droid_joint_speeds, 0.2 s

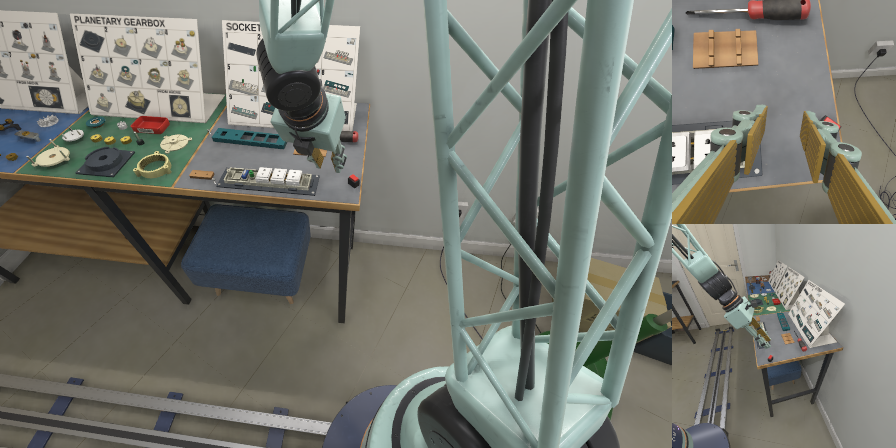R joints -11 21 134 -78 22 -58, 661 2 79, 38 -29 -88, -61 -79 0, 42. Torso joints 18. Base. Camera 52 185 591, 61 -20 -77, -32 -95 0

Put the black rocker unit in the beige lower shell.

[-0.07, 0.07, -0.03, 0.17, 0.42, 0.53, 0.76, 0.000, 0.000, 0.000, 0.00]
